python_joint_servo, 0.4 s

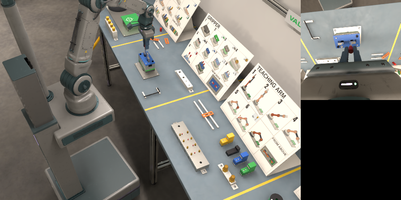R joints -12 20 0 108 0 52 24, 516 96 165, 0 0 -100, 22 98 0, 14. Torso joints 526. Base. Camera -222 -993 1160, 39 55 -74, 82 -58 0
arm.servo_j([-0.203, 0.345, 0.004, 1.878, 0.002, 0.914, 0.425])
arm.gripper.move(0.014)
torso.move(0.526)
base.move(0.000, 0.000, 0.000)

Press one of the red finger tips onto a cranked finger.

arm.servo_j([-0.204, 0.349, 0.004, 1.900, 0.002, 0.888, 0.427])
arm.gripper.move(0.000)
